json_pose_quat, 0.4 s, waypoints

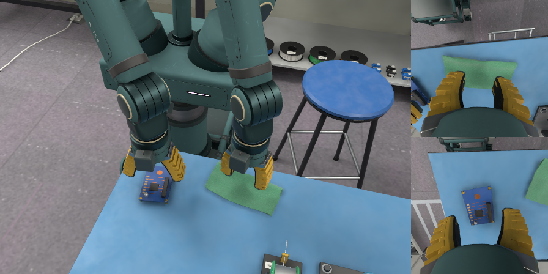R 487 87 53, 0 0 -100, -13 99 0, 68. L 441 266 46, 0 0 -100, 25 97 0, 49. Camera 908 298 648, -66 -17 -73, -25 97 1
{"right": {"position": [0.487, 0.087, 0.053], "rotation": [0.001, -0.067, 0.998, 0.000], "gripper": 0.068}, "left": {"position": [0.441, 0.266, 0.046], "rotation": [0.000, 0.125, 0.992, 0.000], "gripper": 0.049}}

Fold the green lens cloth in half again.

{"right": {"rotation": [0.001, -0.068, 0.998, 0.000], "gripper": 0.067}, "left": {"position": [0.439, 0.267, 0.014], "rotation": [0.000, 0.106, 0.994, 0.000], "gripper": 0.047}}
